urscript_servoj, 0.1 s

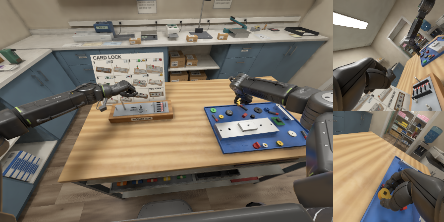R joints 91 52 -112 69 58 -75 124, 604 -485 61, 21 0 -98, -3 -100 -1, 19, tips 11 22 104, 21 55 105, 5 52 105, -8 35 47, -18 34 43. L joints 82 51 -97 86 -1 31 78, 596 106 171, 29 -62 -73, -24 69 -68, 0, tips 29 -54 85, 17 -35 54, 4 -34 54, -8 -32 49, -19 -32 46. Torso joints 779. Base. Head -5 48. Camera 133 -8 547, 66 -6 -75, -9 -100 0
servoj([1.5816, 0.9047, -1.9609, 1.2080, 1.0205, -1.3098, 2.1656]) # right
rq_move(196) # right
set_thumb([0.011, 0.022, 0.104]) # right
set_index([0.021, 0.055, 0.105]) # right
set_middle([0.005, 0.052, 0.105]) # right
set_ring([-0.008, 0.035, 0.047]) # right
set_little([-0.018, 0.034, 0.043]) # right
servoj([1.4298, 0.8867, -1.6875, 1.5013, -0.0259, 0.5391, 1.3530]) # left
rq_move(255) # left
set_thumb([0.029, -0.054, 0.085]) # left
set_index([0.017, -0.035, 0.054]) # left
set_middle([0.004, -0.034, 0.054]) # left
set_ring([-0.008, -0.032, 0.049]) # left
set_little([-0.019, -0.032, 0.046]) # left
set_torso([0.779])
set_base([0.000, 0.000, 0.0000])
set_head([-0.0859, 0.8378])

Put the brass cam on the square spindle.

servoj([1.6508, 0.9229, -2.0031, 1.3231, 1.0179, -1.3162, 2.1555]) # right
rq_move(243) # right
set_thumb([0.013, 0.033, 0.102]) # right
set_index([0.020, 0.048, 0.103]) # right
set_middle([0.005, 0.047, 0.103]) # right
set_ring([-0.008, 0.035, 0.048]) # right
servoj([1.4181, 0.8845, -1.6834, 1.4969, -0.0235, 0.5401, 1.3423]) # left
set_thumb([0.029, -0.055, 0.085]) # left
set_index([0.017, -0.035, 0.053]) # left
set_ring([-0.008, -0.032, 0.050]) # left
set_little([-0.018, -0.031, 0.046]) # left
set_torso([0.783])
